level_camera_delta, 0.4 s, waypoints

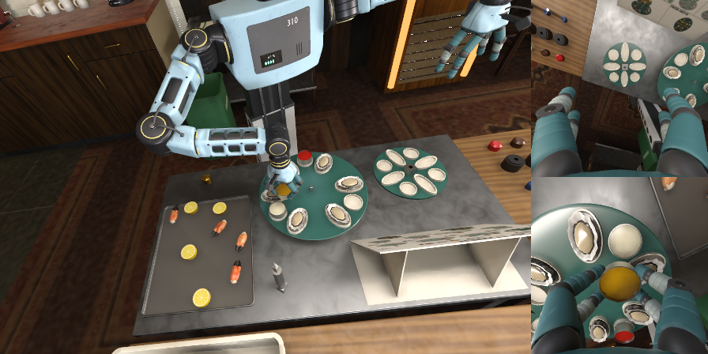R -42 687 508, -1 100 0, -89 -1 45, 37, tips 19 -26 131, 19 27 131, -19 27 131, -19 -26 131. L 451 397 640, 0 100 0, -92 0 -39, 112, tips 19 66 131, 19 -66 131, -19 -66 131, -19 66 131. Base. Camera 824, -12 77 63, 99 15 0

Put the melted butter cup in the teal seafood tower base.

R674498483500500499486t499510497i500483495m500483495r500515496 L501500500500500500500 B500500500
